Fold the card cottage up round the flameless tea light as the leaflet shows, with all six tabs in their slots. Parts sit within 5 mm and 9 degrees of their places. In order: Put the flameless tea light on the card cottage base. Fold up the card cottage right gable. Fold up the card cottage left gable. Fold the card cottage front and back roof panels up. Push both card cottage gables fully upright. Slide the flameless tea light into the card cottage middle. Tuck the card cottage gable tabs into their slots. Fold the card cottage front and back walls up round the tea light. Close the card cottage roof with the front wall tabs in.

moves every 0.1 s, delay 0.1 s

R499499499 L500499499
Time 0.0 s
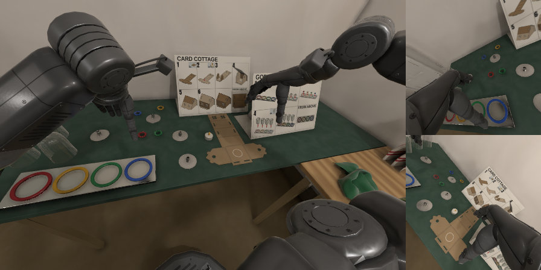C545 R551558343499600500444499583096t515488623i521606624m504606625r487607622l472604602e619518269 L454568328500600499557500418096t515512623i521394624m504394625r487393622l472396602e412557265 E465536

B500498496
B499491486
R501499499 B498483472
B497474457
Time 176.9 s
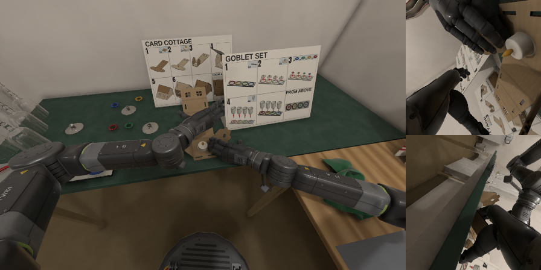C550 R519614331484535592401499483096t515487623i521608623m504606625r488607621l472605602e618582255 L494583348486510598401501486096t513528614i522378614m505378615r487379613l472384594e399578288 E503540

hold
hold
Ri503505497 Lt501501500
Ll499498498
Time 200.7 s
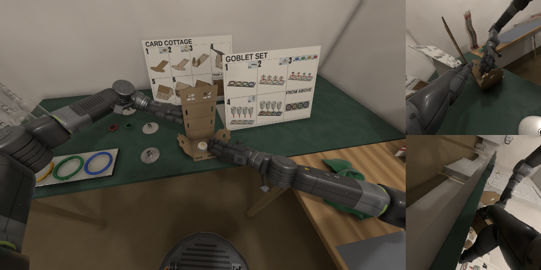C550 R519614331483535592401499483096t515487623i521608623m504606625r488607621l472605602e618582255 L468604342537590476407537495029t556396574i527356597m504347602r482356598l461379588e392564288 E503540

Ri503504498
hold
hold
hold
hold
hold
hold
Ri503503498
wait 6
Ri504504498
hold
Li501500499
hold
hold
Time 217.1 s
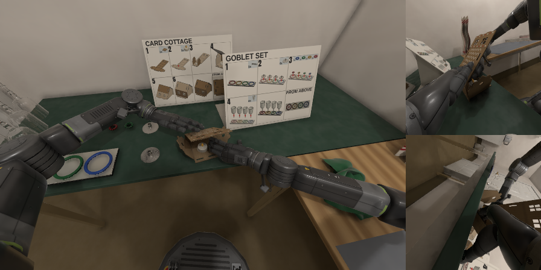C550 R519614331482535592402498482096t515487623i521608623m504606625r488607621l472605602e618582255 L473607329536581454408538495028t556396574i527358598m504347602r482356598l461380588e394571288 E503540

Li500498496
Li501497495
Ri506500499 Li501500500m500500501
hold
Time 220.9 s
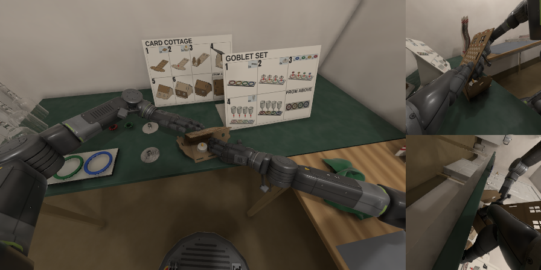C550 R519614331482534592402498482096t515487623i521608623m504606625r488607621l472605602e618582255 L473606329536582454408538495029t556396574i527357598m504347602r482356598l461379588e394571288 E503540

Li500503502
hold
hold
L500498500
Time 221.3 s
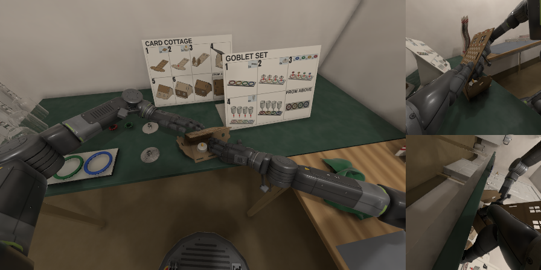C550 R519614331482534592402498482096t515487623i521608623m504606625r488607621l472605602e618582255 L473606329535582454407538495029t556396574i527357597m504347602r482356598l461379588e394571288 E503540

L499497502i500502503
L498496505502500500500
L496496508503499500500
L495496511504499501500i499502503
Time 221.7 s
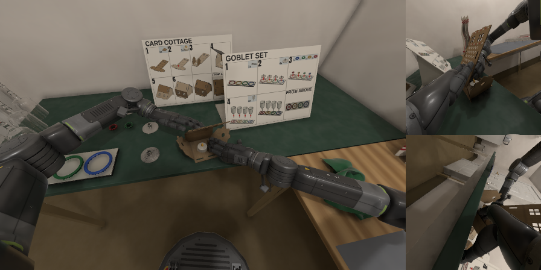C550 R519614331482534592402498482096t515487623i521608623m504606625r488607621l472605602e618582255 L472605330536582456408538496029t556396574i527357597m504347602r482356598l461379588e395570288 E503540

L494496513503499501500
L494496515504499501500
L495498516504498500500
L496499515504498500500i501500500
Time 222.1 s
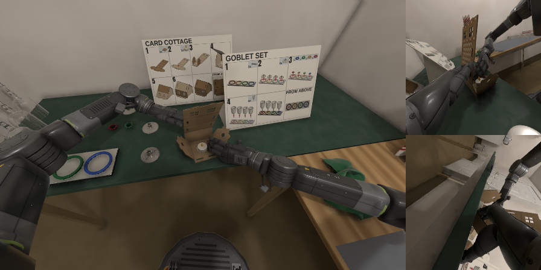C550 R519614331482534592402498482096t515487623i521608623m504606625r488607621l472605602e618582255 L470604337536585461407537496028t556396574i526358599m504347602r482356598l461379588e397569290 E503540

L496500514503499500500i501500499
L495501513504499501500
L495502513504499501500i500499498
L495502511504498500500i500498498e503496503
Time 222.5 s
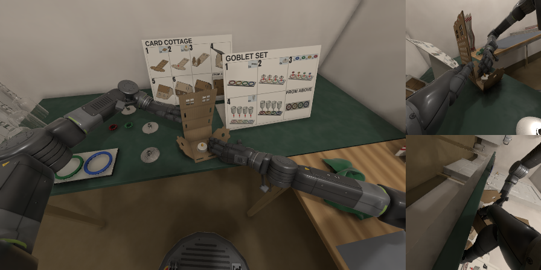C550 R519614331482534592402498482096t515487623i521608623m504606625r488607621l472605602e618582255 L468605342536586465407537496028t555396574i527359599m504347602r482356598l461379588e399569291 E503540

L495501509504498500500
L496500505504498500500
L497500503504499500500
hold
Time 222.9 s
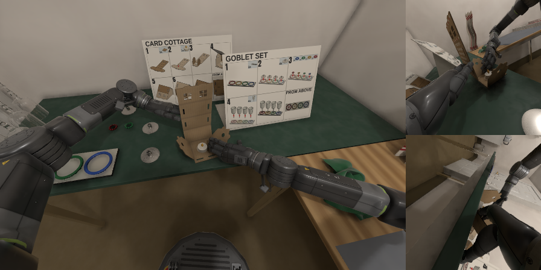C550 R519614331482534592402498482096t515487623i521608623m504606625r488607621l472605602e618582255 L466606346537588470407538496029t555396574i527357597m504347602r482356598l460379588e399568291 E503540

hold
hold
hold
hold
hold
hold
hold
hold
hold
hold
hold
hold
hold
hold
hold
hold
hold
hold
hold
hold
hold
hold
hold
hold
hold
hold
Ri505500499
hold
hold
Ri505500500
hold
hold
hold
hold
Ri506499500
hold
hold
hold
hold
hold
hold
hold
hold
hold
Ri506500499
hold
hold
hold
hold
hold
hold
hold
hold
hold
Ri506501499
hold
hold
hold
hold
hold
hold
Ri507501499
Ri507501499
hold
hold
Ri506500499
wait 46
L500500501500499501500
L499502503500498501500
L498503507502497500500
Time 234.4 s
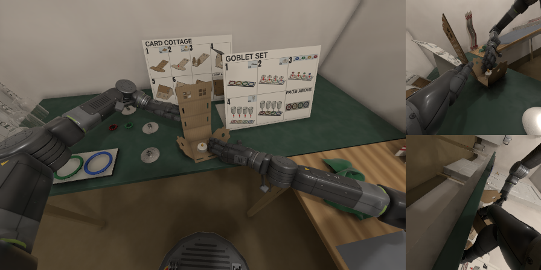C550 R519614331482534592402498482096t515487623i521608623m504606625r488607621l472605602e618582255 L466606346537588471407537495029t556396574i526357597m504347602r482356598l460379588e399568291 E503540

L496504509504498500500
L495504510505498500500
L495505510505498501500
Ri506500499 L496505510505498500500
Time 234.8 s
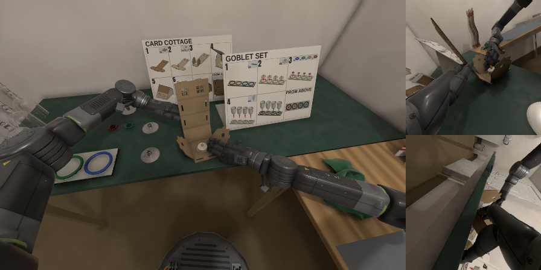C550 R519614331482534592402498482096t515487623i521608623m504606625r488607621l472605602e618582255 L465608350538590477408538494029t556396574i527357597m504347602r482356598l460379588e399569292 E503540

Ri506500500 L497505509505498500500
L498503506505498500500
L499501503504498501500
Ri506499500
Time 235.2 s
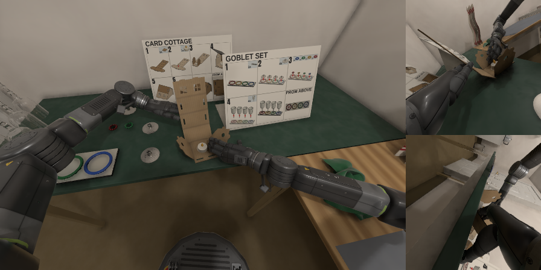C550 R519614331482535592402498482096t515487623i521608623m504606625r488607621l472605602e618582255 L464610354538591484408538494029t556396574i527357597m504347602r482356598l460379588e399569291 E503540

L499499500
L500499499501500500500
hold
L500499499
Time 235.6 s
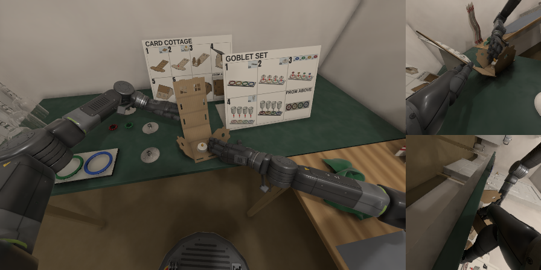C550 R519614331482534592402498482096t515487623i521608623m504606625r488607621l472605602e618582255 L463610354538591485407537494029t556396574i527357597m504347602r482356598l460379588e399569291 E503540

hold
hold
hold
hold
Ri506500499
hold
hold
hold
hold
hold
hold
Ri506501499
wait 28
R501500501
R501496500
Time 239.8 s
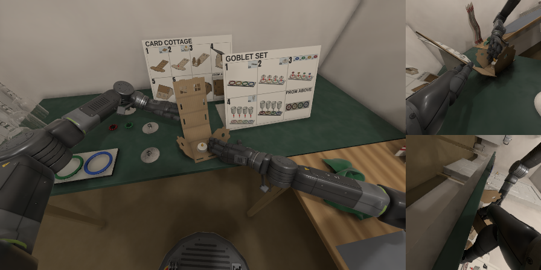C550 R519614331482535592402498482096t515487623i521608623m504606625r488607621l472605602e618582255 L463610354538591486407537494029t556396574i527357597m504347602r482356598l460379588e398569291 E503540

R501494499500500498500
R501493496501499498500i503501499
R500495491501497499500
R500496487501496499500
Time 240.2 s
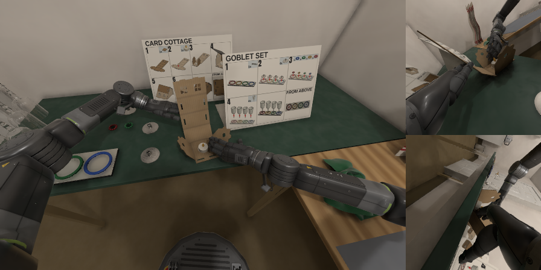C550 R519612330482535592402499482096t515487623i526606624m504606625r488607621l472605602e619580255 L463610354538591486407537494029t556396574i527357597m504347602r482356598l460379588e398569290 E503540

R500498486502495500500i497502499
R499499488502496500500i496501499
R496500489501496500500
R493499490501497500500i498502499
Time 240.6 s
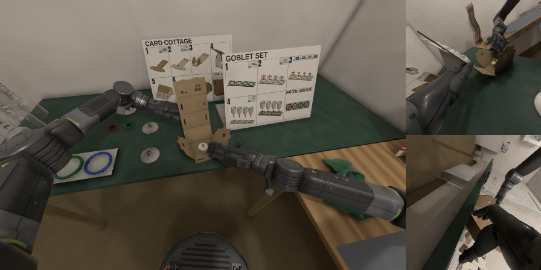C550 R519611325477533592403500476096t515488623i522603625m504606625r488607621l472605602e620579253 L463610354538591486407537494029t556396574i527357597m504347602r482356598l460379588e398569290 E503540

R490499492501497500500
R490500493501497501500
R492499495
R494500496500499500500
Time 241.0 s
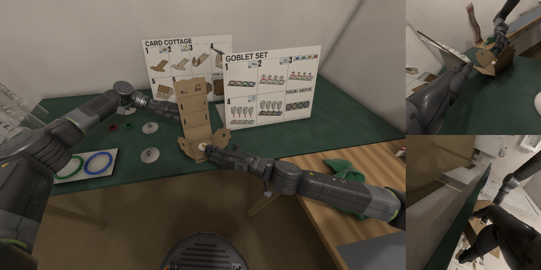C550 R515611323473532591404499472096t515488623i521602625m504606625r488607621l472605602e620580253 L463610354538591486407537494029t556396574i527357597m504347602r482356598l460379588e398569290 E503540

hold
R498499499500499500500
hold
hold
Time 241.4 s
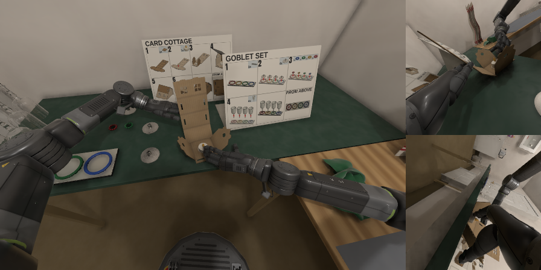C550 R514611322472532591404499471096t515488623i521602625m504606625r488607621l472605602e619580254 L463610354538591486407537494029t556396574i527357597m504347602r482356598l460379588e398569290 E503540

hold
hold
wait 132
R498499500
R497499502
